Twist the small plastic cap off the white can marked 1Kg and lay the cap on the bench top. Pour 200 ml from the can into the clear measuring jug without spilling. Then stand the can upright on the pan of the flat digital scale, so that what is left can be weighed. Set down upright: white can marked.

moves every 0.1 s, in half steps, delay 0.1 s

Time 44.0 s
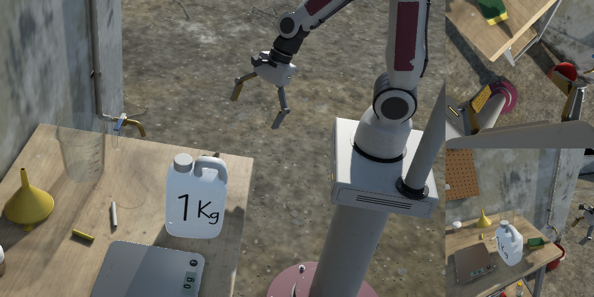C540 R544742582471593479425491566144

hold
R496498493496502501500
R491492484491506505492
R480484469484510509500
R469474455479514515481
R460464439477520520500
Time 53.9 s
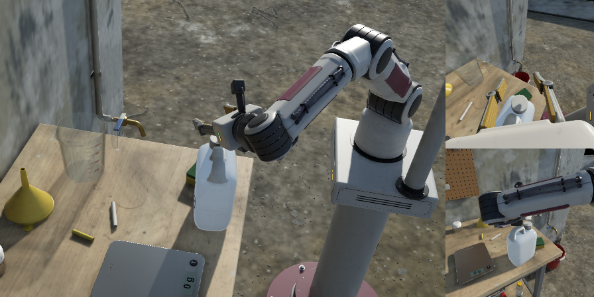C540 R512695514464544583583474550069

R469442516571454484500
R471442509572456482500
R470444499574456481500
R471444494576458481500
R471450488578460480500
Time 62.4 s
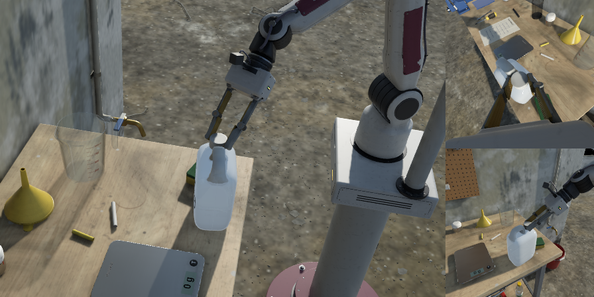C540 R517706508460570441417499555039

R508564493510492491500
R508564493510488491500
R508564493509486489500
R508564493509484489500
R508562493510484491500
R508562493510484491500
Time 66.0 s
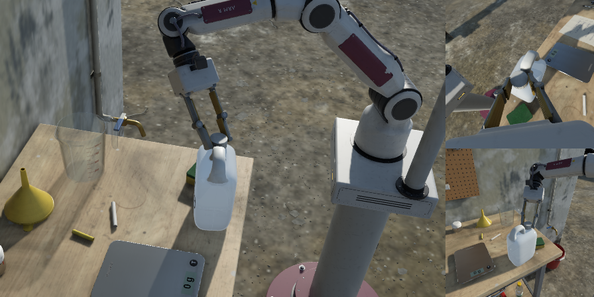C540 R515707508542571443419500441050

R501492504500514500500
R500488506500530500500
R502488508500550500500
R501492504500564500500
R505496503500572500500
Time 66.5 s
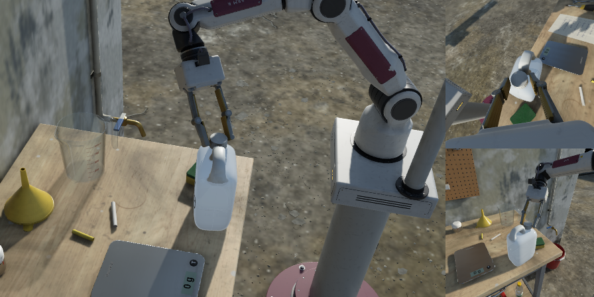C540 R515705509530570436409500458050

R507500502500578500500
R507500502502582499500
R507500502503586501500
R506498500503586501500
R508498500503586501500
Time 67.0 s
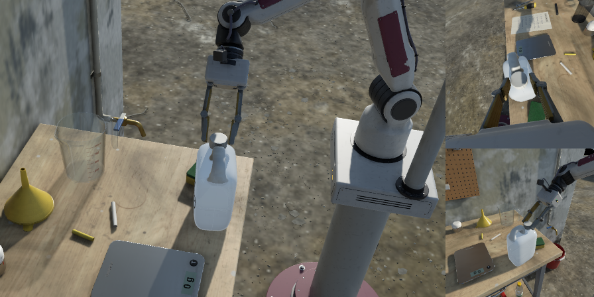C540 R516705509488570430402501518050

R508498500500578500500
R506500498500564500500
R502500499501544502479
R500502500
R500500500502508499500
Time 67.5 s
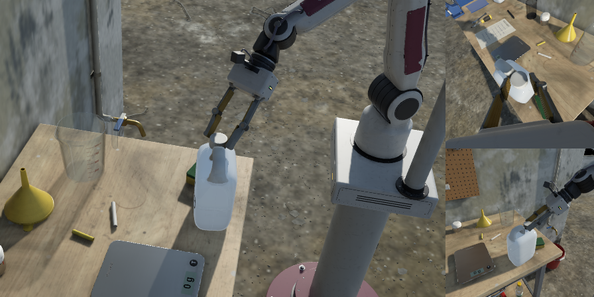C540 R517705509455570445423500564050

hold
R500504500502492499500
R498510501500480500500
R497514503500462500500
R494514502499442498500
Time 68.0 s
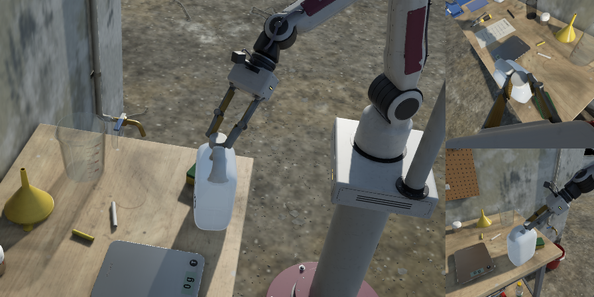C540 R517705509460571441417500556039

R494514502500428500500
R492512500500422500500
R494512500500422500500
R494512500500422500500
R493512498500422500500
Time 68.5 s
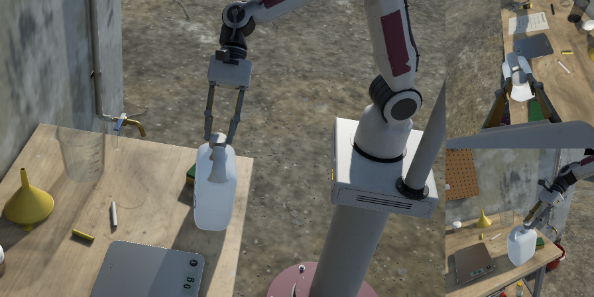C540 R516705509493570429400500509039

R493514498500420500500
R495514497500422500500
R495514497500428500500
R497514497500434500500
R497514497502444499500
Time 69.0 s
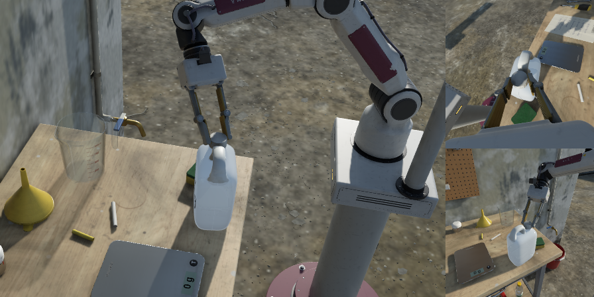C540 R514705509533570437411500454039

R499512496502454499514
R499508498500472500511
R502502499
R502502499
hold
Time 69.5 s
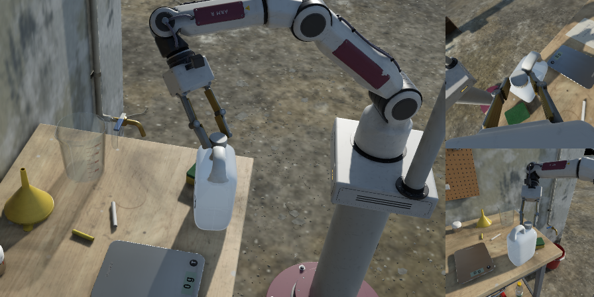C540 R514706509548570447426500433053

hold
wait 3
R501498502500516500500
R503498501500532500500
R505496503500550500500
R505498503500560500500
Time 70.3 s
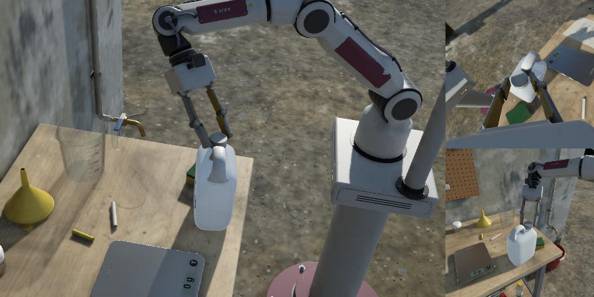C540 R514705509544570444421500438050

R506498505502566499500
R506498505503570501500
R505498503503574501500
R507498502501580502500
R506500500500588500500
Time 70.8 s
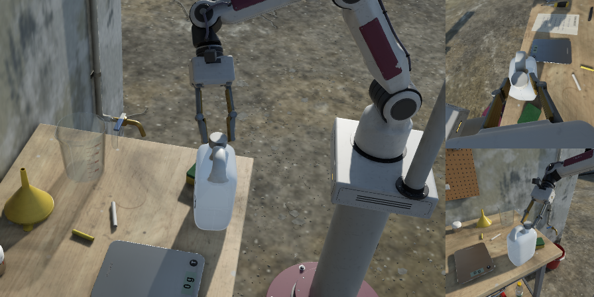C540 R515705509508570429401500489050

R508500500502590499500
R508500500502592499500
R508498500503580501500
R506498498503566501479
R502500499503542501500
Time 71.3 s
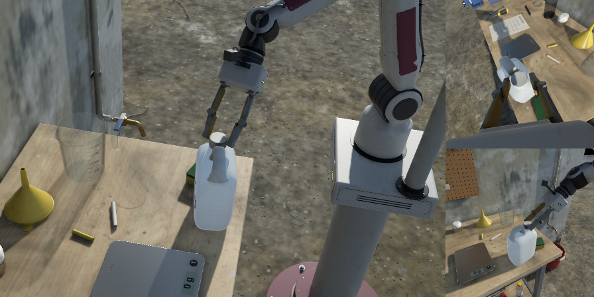C540 R517705509467571437412501548050

R499502498501522502500
hold
hold
R500506500500492500500
R498512501500478500500
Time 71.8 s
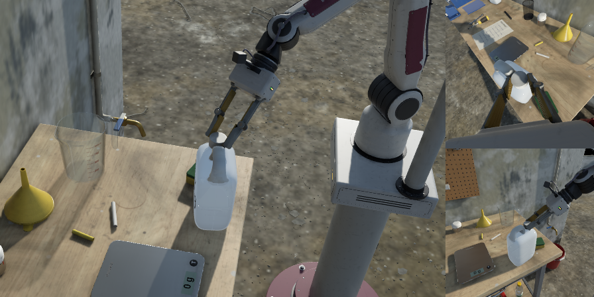C540 R517705509455570445423500564039

R496514501500458500500
R494514502501440497500
R494514502502428499500
R494512500502424499500
R494512500502422499500
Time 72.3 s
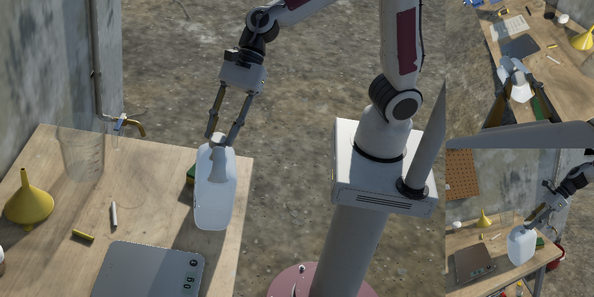C540 R516705509478570432405500531039

R494514500502420499500
R494514500500420500500
R493514498500420500500
R495514497502424499500
R495514497502428499500
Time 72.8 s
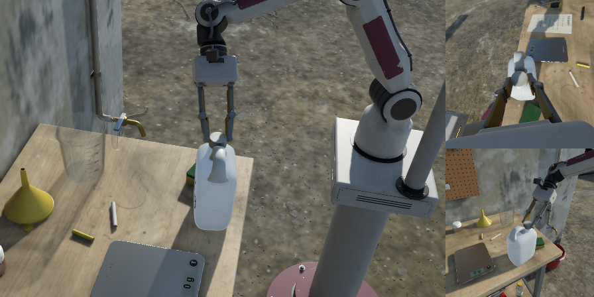C540 R515705509520570432404500472039

R497514497500436500500
R497514497500444500500
R499512498502458499515
R499506498502474499510
R502502499
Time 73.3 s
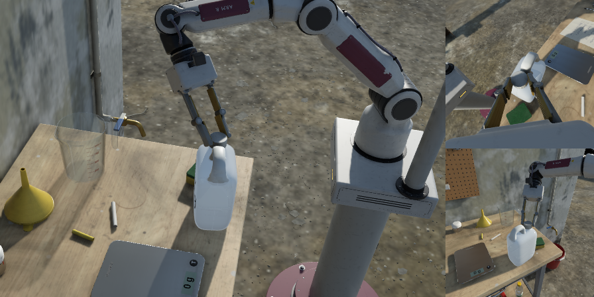C540 R514705509545570445423500436039

hold
R502498499501504502500
R501498502501518502500
R503496503500536500500
R503496503500550500500
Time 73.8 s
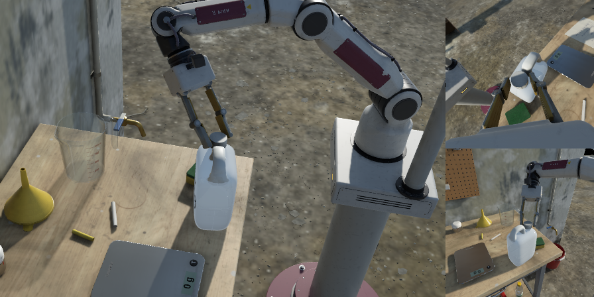C540 R514705509544571445422500437049

R505498503500560500500
R505498503501566502500
R506498505501572502500
R507498502501576502500
R507498502500582500500
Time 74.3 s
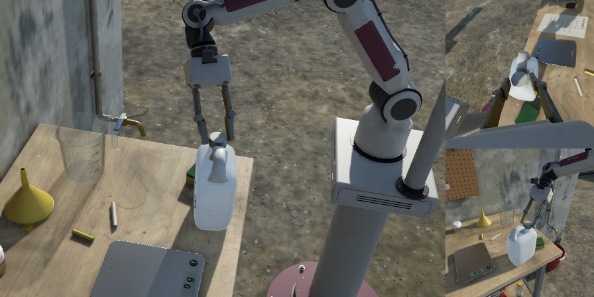C540 R515705509518570431403500474049

R508500500502588499500
R508500500502590499500
R508500500502590499500
R506500500503578501500
R504498499503562501479
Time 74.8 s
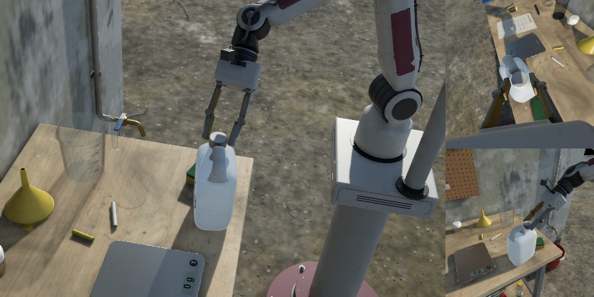C540 R517705509473571434408501539049

R502500499503538501500
hold
hold
hold
R498506501500490500500
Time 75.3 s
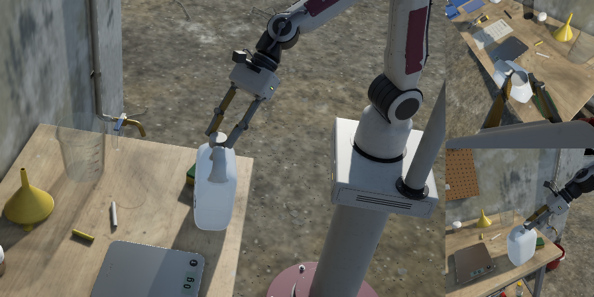C540 R517705509455571446423500564040

R498512501500476500500
R496514501500454500500
R494514502500438500500
R494514500500426500500
R494514500500422500500
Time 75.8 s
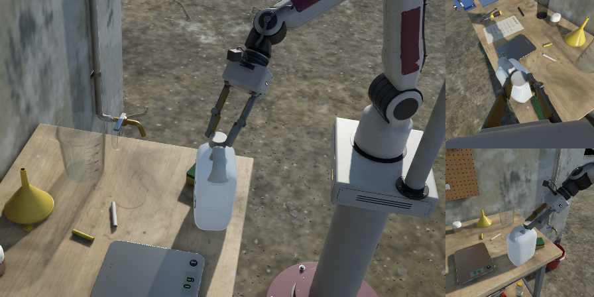C540 R517705509468571437411500545039

R494514500500420500500
R493514498500420500500
R493514498500422500500
R495514497500424500500
R495514497500426500500
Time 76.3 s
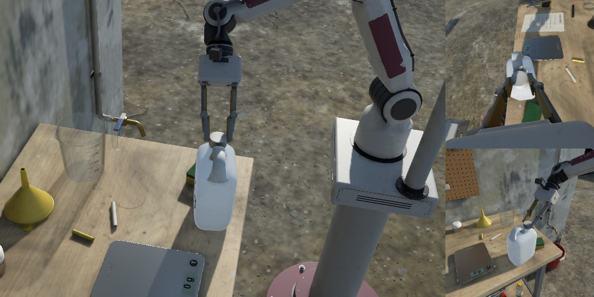C540 R515705509513571430402500482039

R496514495500430500500
R497514497500436500500
R499514496500446500500
R499512496500458500514
R501506497500476500510
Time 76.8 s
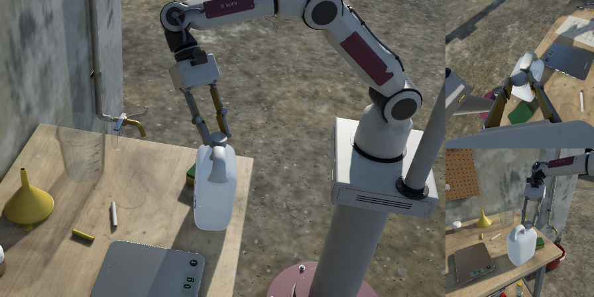C540 R514704509543571444421500438039

R502502499
hold
R502500499500498500500
hold
hold
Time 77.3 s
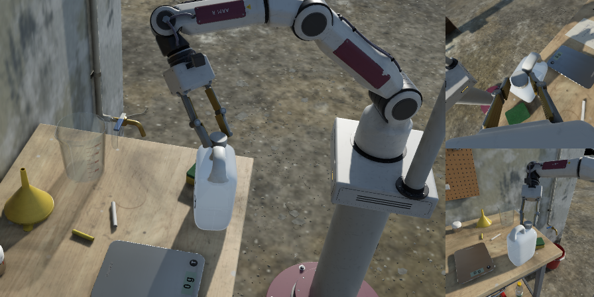C540 R514705509547571447426500433050

R500500500
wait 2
R500500500500516500500
R503498501500532500500
R505496503500550500500
R505498503500560500500
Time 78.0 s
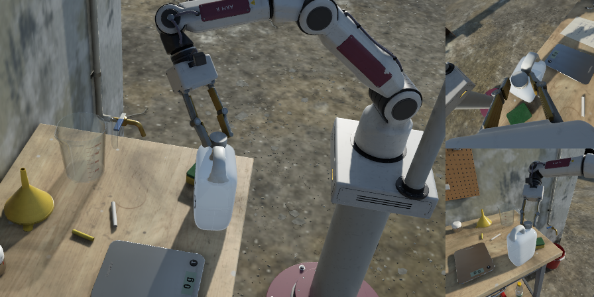C540 R514705509539570441417500445050

R506498505500566500500
R506500505500570500500
R505498503503574501500
R507500502503580501500
R508498500503588501500
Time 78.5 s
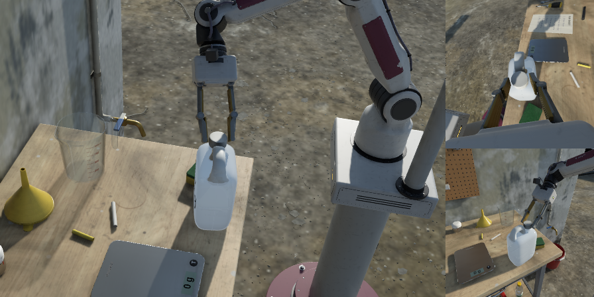C540 R515704509508570429401500489050

R508500500500590500500
R508498500500592500500
R506500500502580499500
R506498498503566501479
R502500499503542501500
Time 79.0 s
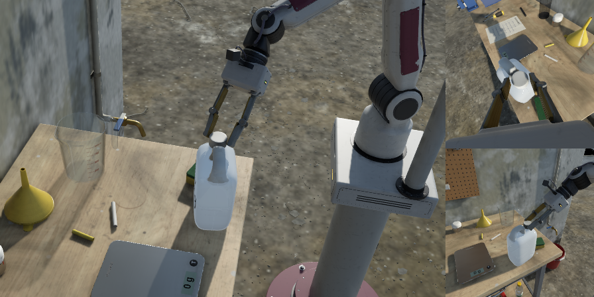C540 R517704509464571439415501552050

R502500499501522502500
R498502501
hold
R498506501502492499500
R498512501502478499500
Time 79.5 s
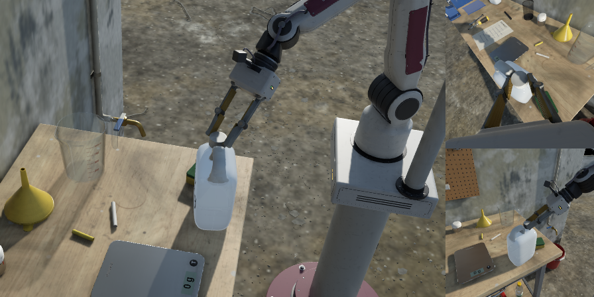C540 R517704509455571445423500563039

R496514501500458500500
R494514502500440500500
R494514500502428499500
R494514500502422499500
R494514500502422499500
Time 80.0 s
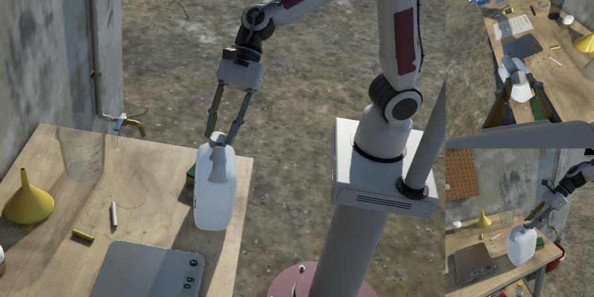C540 R517704509478570433405500531039

R493514498500420500500
R493514498500420500500
R495514497500420500500
R494516495500424500500
R496516495501428502500
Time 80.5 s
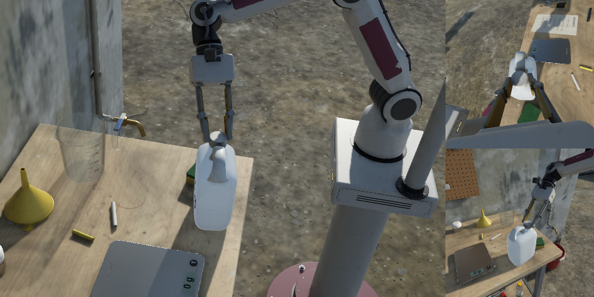C540 R515704509520570432404500472039

R496516495501434502500
R497516497501444502500
R499514496502456499500
R499506498
R501498497501488502500
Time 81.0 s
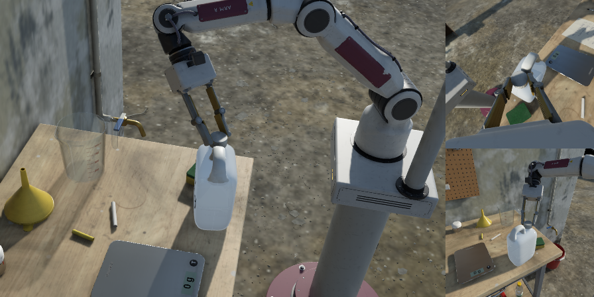C540 R514704509547570446424500435039

R502494499
R502490499
R502490499
hold
hold
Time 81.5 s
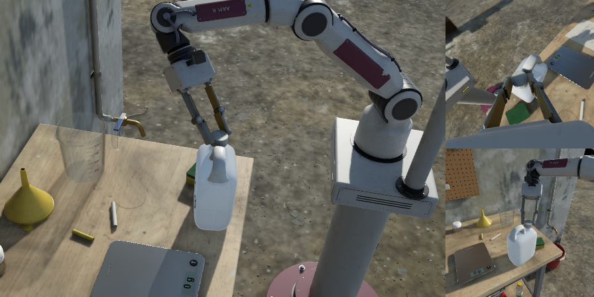C540 R514703509547571448426500433039

hold
R500484500
R497468503500502500500
R479456513496512501500
R456462526492526502500
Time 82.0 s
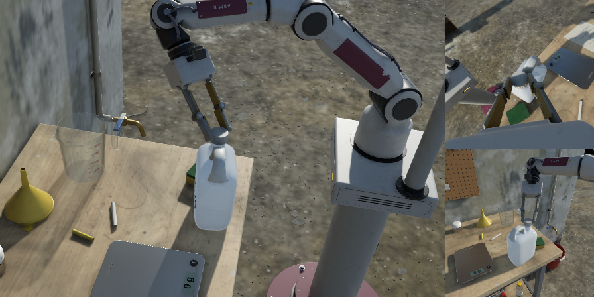C540 R513698509546571447425499434039

R428486545489542505500
R411516559491554505500
R410556561494554502500
R420586554500550500500
R438612542505540496500
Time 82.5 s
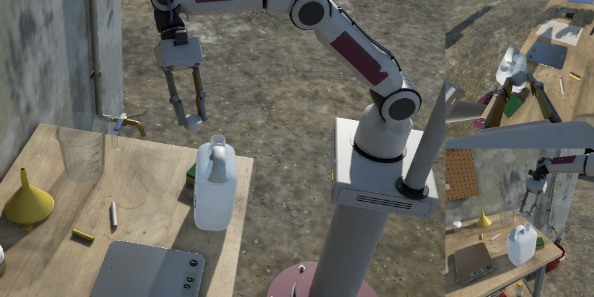C540 R496704520523568430407495464039

R449624532507534496500
R457634524509530495500
R461634523507530496500
R458632526505534496500
R454624533504538499500
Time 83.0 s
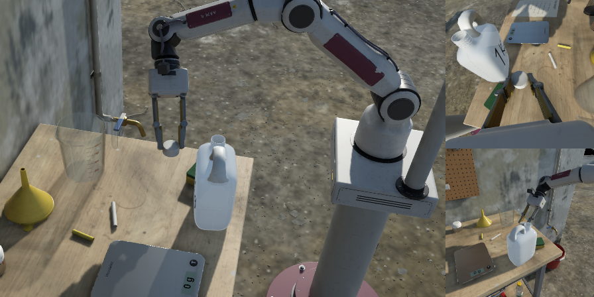C540 R486732526509570429401500488039

R450610541502542499500
R451592545503542501500
R460568540501534502500
R475544527501522502500
R487524512
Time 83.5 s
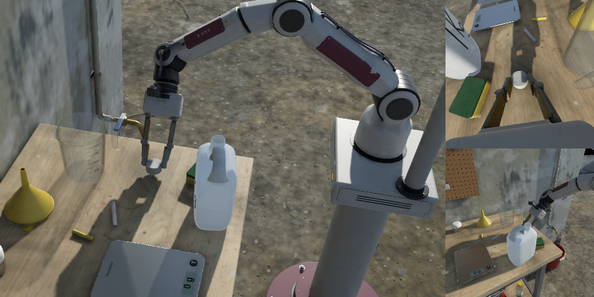C540 R477750534491570430401500513039

R494514506500504500525
hold
hold
hold
hold
